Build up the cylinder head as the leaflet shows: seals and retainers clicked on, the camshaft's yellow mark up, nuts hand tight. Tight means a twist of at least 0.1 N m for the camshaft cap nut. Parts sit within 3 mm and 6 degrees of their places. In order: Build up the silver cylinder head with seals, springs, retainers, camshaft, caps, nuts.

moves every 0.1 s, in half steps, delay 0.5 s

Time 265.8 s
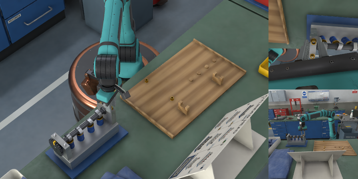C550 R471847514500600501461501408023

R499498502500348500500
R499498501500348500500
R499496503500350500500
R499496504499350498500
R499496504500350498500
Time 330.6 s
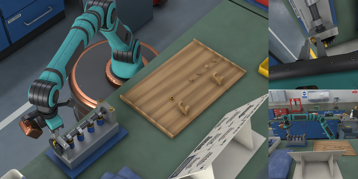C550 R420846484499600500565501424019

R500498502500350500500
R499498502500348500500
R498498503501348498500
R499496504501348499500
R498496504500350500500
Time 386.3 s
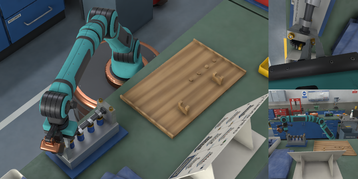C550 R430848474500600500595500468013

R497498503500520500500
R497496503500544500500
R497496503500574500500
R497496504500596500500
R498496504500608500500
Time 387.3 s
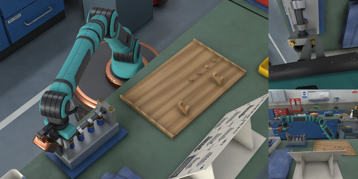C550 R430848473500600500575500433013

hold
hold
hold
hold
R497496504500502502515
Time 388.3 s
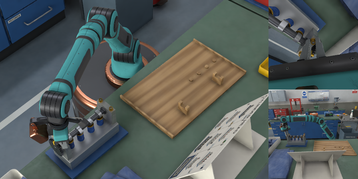C550 R430848473500600500514500401014

R499466504
R499440506
R497418504
R497400504
R500394502500500500540
R502408502500500500540
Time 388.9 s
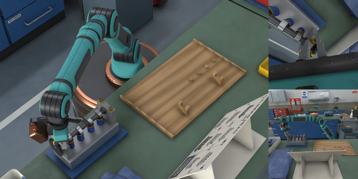C550 R430848473499600500513500401018

R502430502500500500540
R499458504500500500525
R499478504
hold
hold
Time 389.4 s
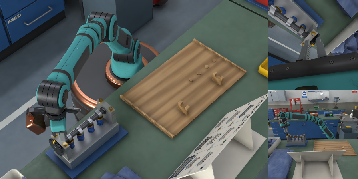C550 R430833473499600499513499401024

hold
hold
hold
hold
hold
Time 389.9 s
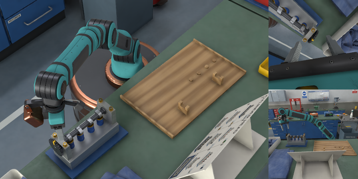C550 R430824473499600499513500401070

hold
hold
hold
hold
hold
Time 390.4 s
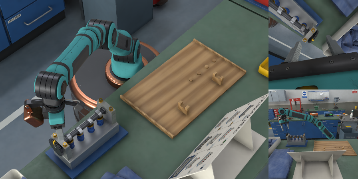C550 R430824473499600500513500401070

hold
hold
hold
hold
hold
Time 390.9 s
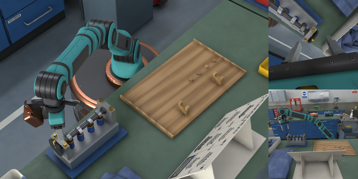C550 R430824473499600500513500401070

done
